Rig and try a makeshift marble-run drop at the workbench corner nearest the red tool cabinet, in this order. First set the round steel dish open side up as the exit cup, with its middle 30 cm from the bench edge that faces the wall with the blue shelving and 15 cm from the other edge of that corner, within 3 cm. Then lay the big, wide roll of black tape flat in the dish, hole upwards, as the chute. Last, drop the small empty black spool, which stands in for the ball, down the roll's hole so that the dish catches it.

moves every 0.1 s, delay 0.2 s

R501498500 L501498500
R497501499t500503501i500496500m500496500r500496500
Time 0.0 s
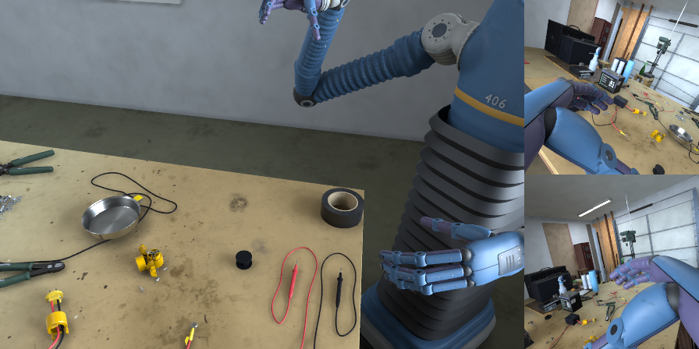C537 R522570496477540411408461506116t515473639i523611642m506611642r489611637e550665603 L560612355431540560569512571116t515527639i523389642m506389642r489389637e704677344

R491506497501501499500t500507502i500493500m500493500r500493500
R481513493502503497500t500509502i500491500m500490500r500490500
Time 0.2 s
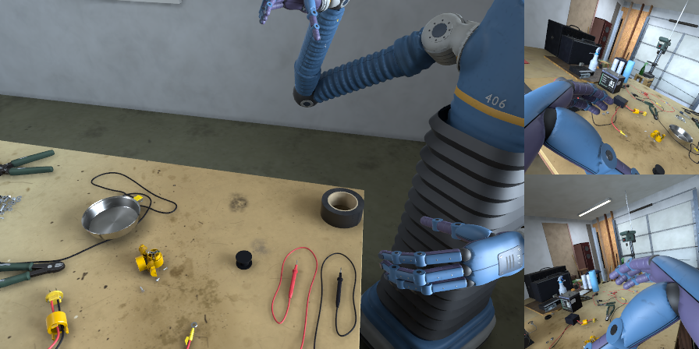C537 R522570496477540411408461506116t515473639i523610642m506611642r489611637e550665603 L560612355431540560569512571116t515527639i523389642m506389642r489389637e704677344

R472519489504504495500t500510501i500490500m500490500r500490500e500504494
R464524486504505495500t500508503i500490500m500490500r500490500e500506491 L501499501
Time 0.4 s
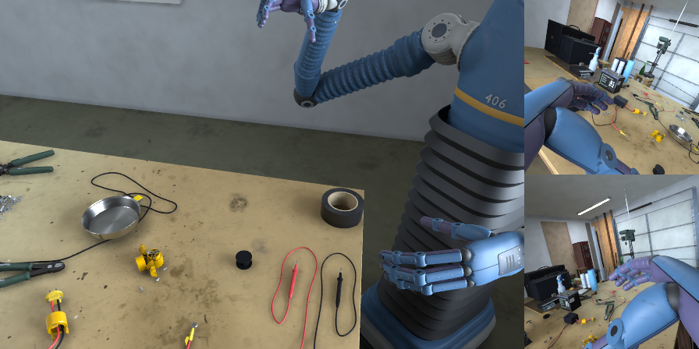C537 R519572495477541412408462507111t515479640i523605642m506605642r490606637e550666603 L560612355431540560569512571116t515527639i523389642m506389642r489389637e704677344

R461527485505505495500t500508501i500490500m500490500r500490500e499505491
R460528485505506494500t500511500i500490500m500490500r500490500e498504490
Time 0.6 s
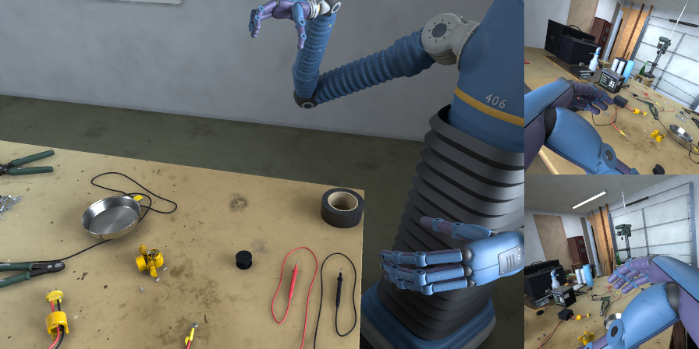C537 R512577492476545414406466508098t515485641i523598642m506598642r490599637e550666602 L560612355431540560569512571116t515527639i523389642m506389642r489389637e704677344

R460527485505506494500t500512500i500490500m500490500r500490500e497503488
R461527485505506494500t500504500i500490500m500489500r500490500e496503486
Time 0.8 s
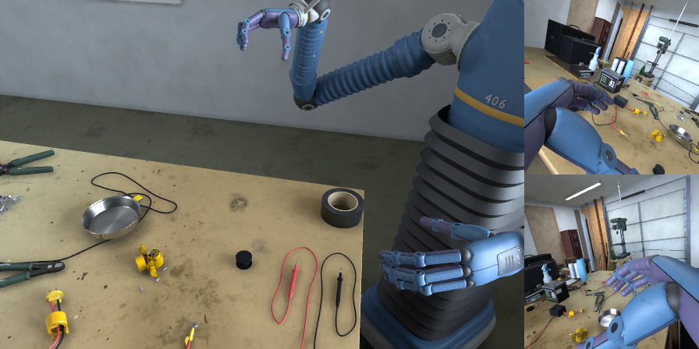C537 R503584489475549416405469511086t515491643i523591642m506591642r490592637e550667601 L559613355431540560569512571116t515527639i523389642m506389642r489389637e704677344

R460528485505506494500t500502497i500489500m500489500r500489500e495503485
R460528485504506494500t500504499i500495500m500495500r500495500e494502484
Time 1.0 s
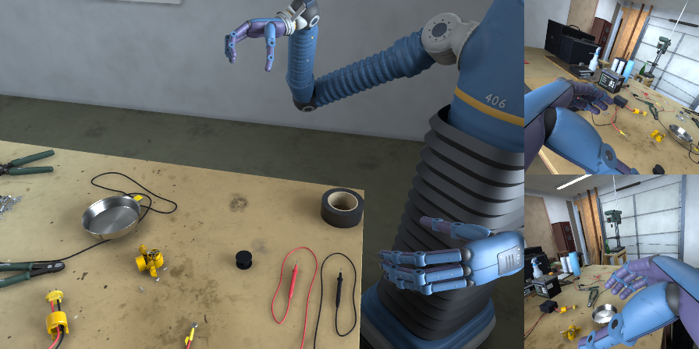C537 R494590486474553419405473514075t515495645i523584642m506585642r490585637e549668598 L560612355431540560569512571116t515527639i523389642m506389642r489389637e704677344

R460527485504505495500t500507501i500496500m500497500r500496500e494501482
R460527485505505495500t500510501e493501480
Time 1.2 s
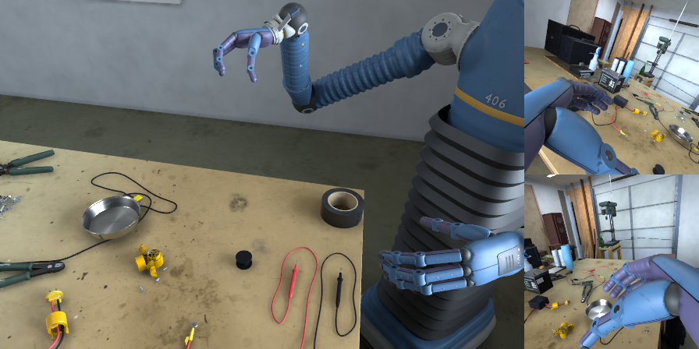C537 R485597483473557422404477517066t515496642i523577642m506577642r490578637e548668595 L560613355431540560569512571116t515527639i523389642m506389642r489389637e704677344

R459527485505506494500t500503501i500496500m500497500e492499479
R459527485505506494500t500516503i499489498m500494499e492498477
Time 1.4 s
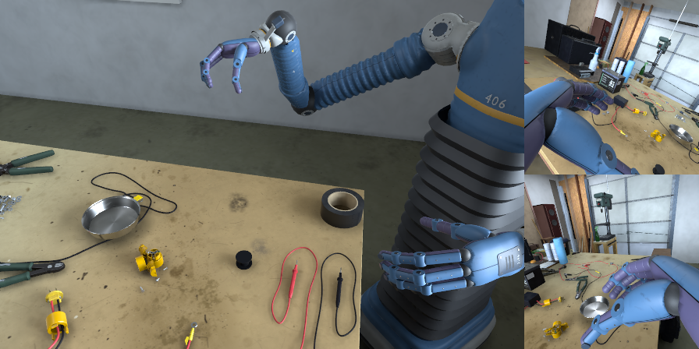C537 R476603480473560425404481519060t515501643i523576642m506576642r490577637e547668592 L560613355431540560569512571116t515527639i523389642m506389642r489389637e704677344

R460527484505506495500t500501500i500501500m501500500e492498476
R460527485505506495500t500504500i500500499m500500499e491497475
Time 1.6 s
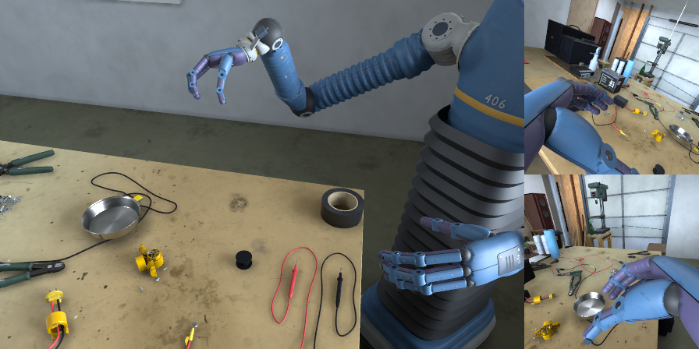C537 R467610477473564428404485523054t515505644i523573642m506575642r490576637e545668588 L560612355431540560569512571116t515527639i523389642m506389642r489389637e704677344

R459528485505506494500t500495498i501506501m500503500e491496474
R459527485504506494500e489491476
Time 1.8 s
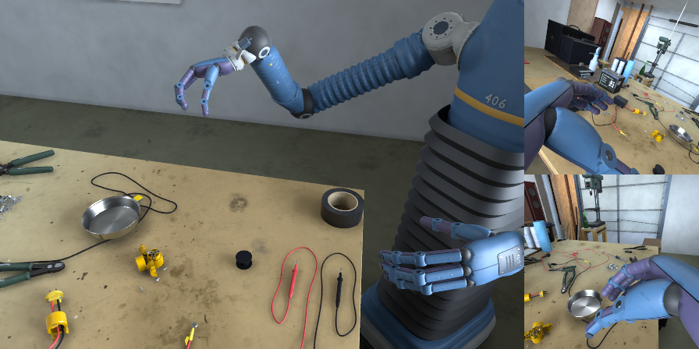C537 R458616473473568432404488526048t515510645i523572642m506573642r490576637e543667583 L560612355431540560569512571116t515527639i523389642m506389642r489389637e704677344

R459526484504506495500e486481485
R459528485505506495500i500501500e483473492
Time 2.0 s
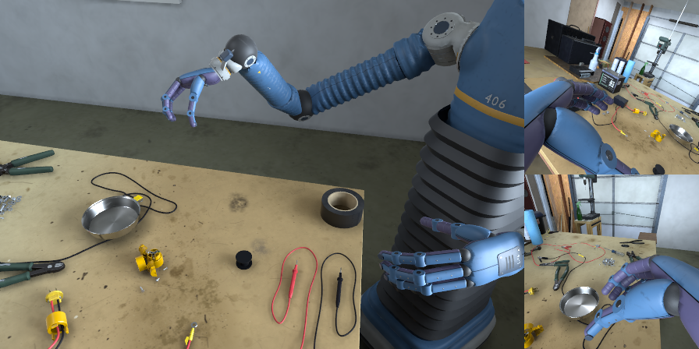C537 R449623470474572435405492529051t515509644i523574642m506575641r490576637e541666578 L560613355431540560569512571116t515527639i523389642m506389642r489389637e704677344

R459527486505506495500e482469490
R459527486505506494500e482469485
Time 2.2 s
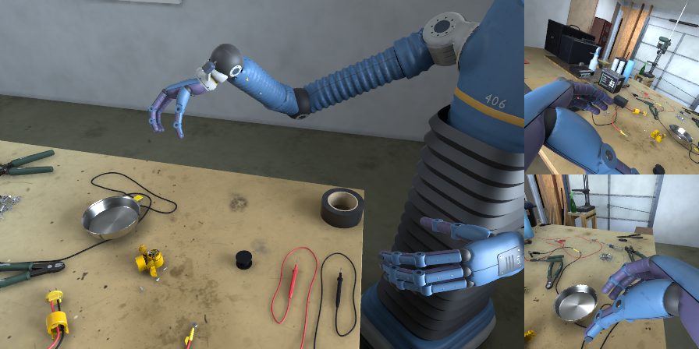C537 R440629467474575439406494533052t515508644i523575642m506575642r490576637e538663575 L560613355431540560569512571116t515527639i523389642m506389642r489389637e704677344

R459526485504505494500e482467481
R459527485504505495500e483469475
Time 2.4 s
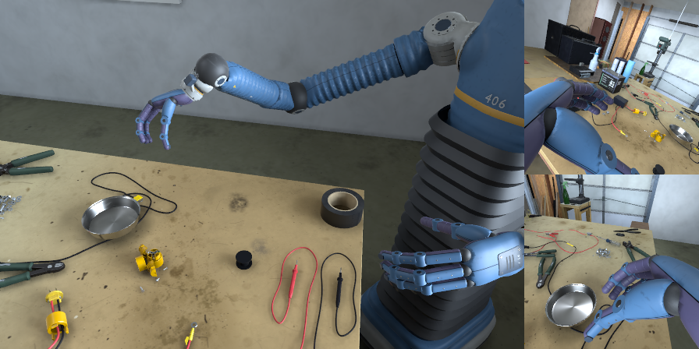C537 R431636464475578443407497537053t515508644i523575642m506575642r490576637e535656573 L560612355431540560569512571116t515527639i523389642m506389642r489389637e705677344

R459526485505506495500e484467469
R459527484505506495500e485466463
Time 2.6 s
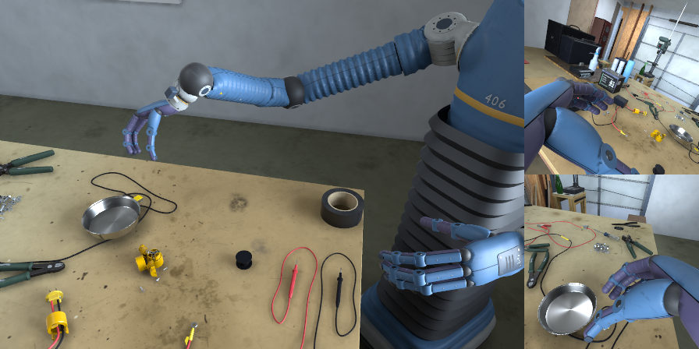C537 R422642461477581446408501540053t515508644i523575642m506575642r490576637e531649570 L560613355431540560569512571116t515527639i523389642m506389642r489389637e705677344

R458526485504506495500e487466456 L502498500
R460525486504506495500e490466449
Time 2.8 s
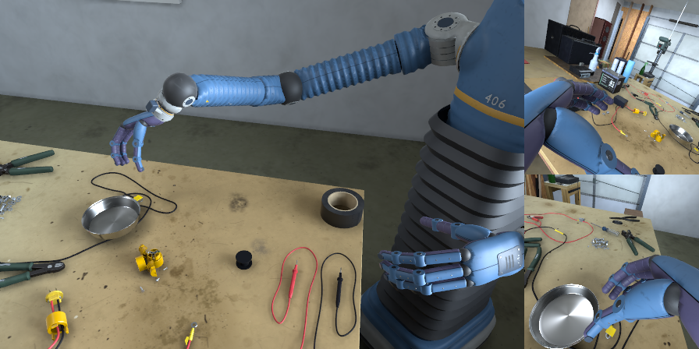C537 R413649458479584450410503543053t515508644i523575642m506575642r490576637e527642564 L560613355431540560569512571116t515527639i523389642m506389642r489389637e705677344

R462523487504505495500e494468440
R470518489504504496500e497469442
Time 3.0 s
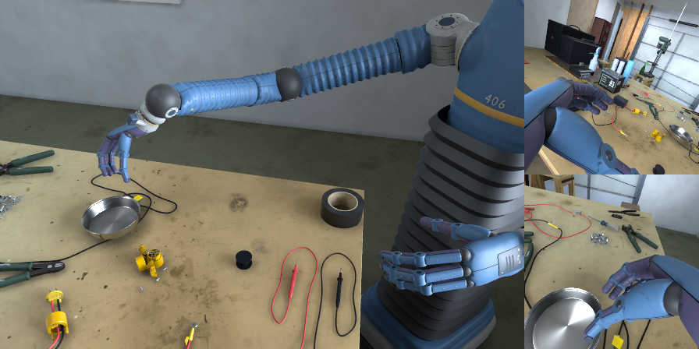C537 R404655455481586454412506547053t515508644i523575642m506575642r490576637e524635556 L560613355431540560569512571116t515527639i523389642m506389642r489389637e705677344

R480513492503504498500e500475452
R489504497
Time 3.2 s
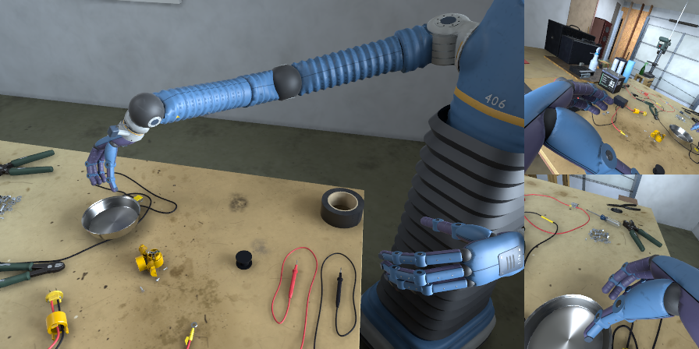C537 R397661452483588457414508550053t515508644i523575642m506575642r490576637e523628545 L560612355431540560569512571116t515527639i523389642m506389642r489389637e705677344

R496499500500501500500 L501497502
hold
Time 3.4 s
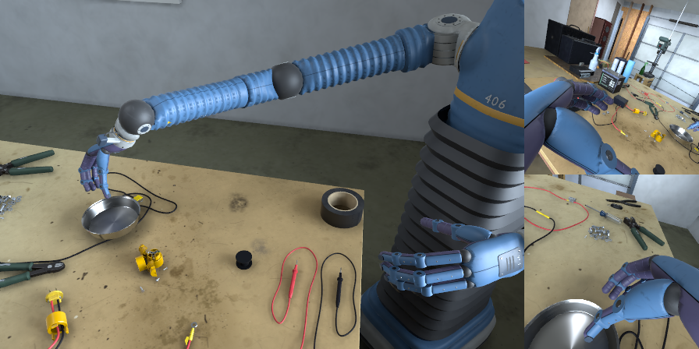C537 R393663451483590459415508552053t515508644i523575642m506575642r490576637e523623536 L560613354431540561569512571116t515527639i523389642m506389642r489389637e705677344

hold
hold
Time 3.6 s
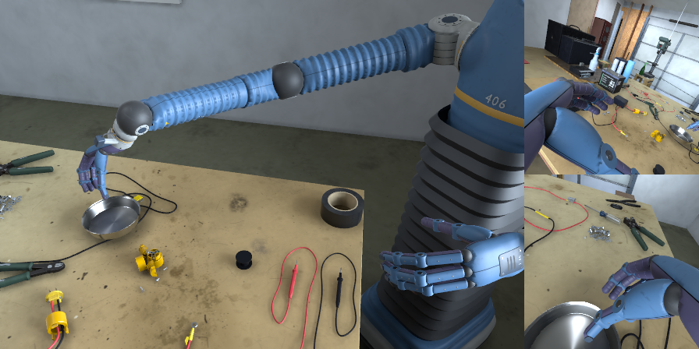C537 R392663451483590459415508552053t515508644i523575642m506575642r490576637e523622533 L560612355431540560569512571116t515527639i523389642m506389642r489389637e705677344

R501499500
R500500500t500502500i500498500m500499500r500498500
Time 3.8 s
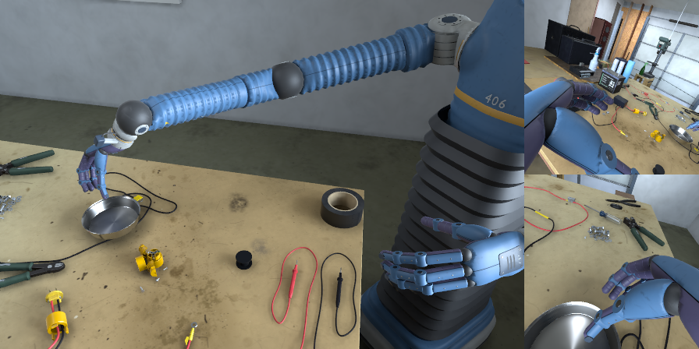C537 R392663451483590459415508552053t515508644i523575642m506575642r490576637e523622533 L560612355431540560569512571116t515527639i523389642m506389642r489389637e705677344

R497506498t500505500i500495500m500496500r500495500
R493513496t500505500i500495500r500495500
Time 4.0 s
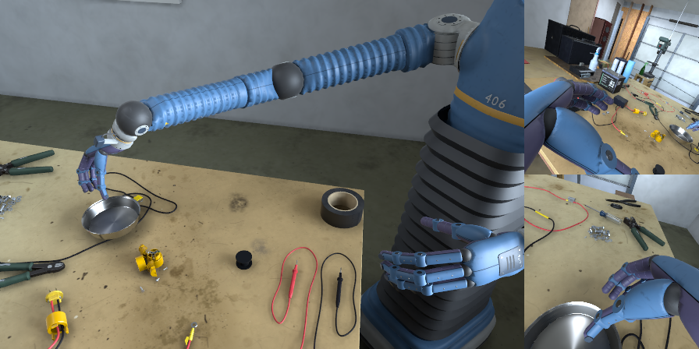C537 R392664450483590459415508552053t515508644i523575642m506575642r490576637e523622533 L560612355431540560569512571116t515527639i523389642m506389642r489389637e705677344

R492521495500499501500t500505500i500495500m500496500r500495500
R493524497t500505500i500495500m500496500r500495500 L501499500
